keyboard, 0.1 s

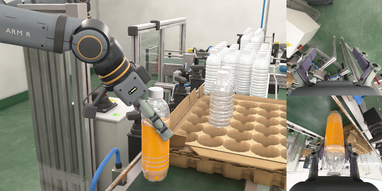R 30 253 576, 54 82 21, -36 0 93, 53. L -252 211 1251, 0 100 0, -36 0 93, 106. Camera 1194, 0 30 95, 100 0 0

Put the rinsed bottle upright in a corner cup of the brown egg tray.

R> r4 x8
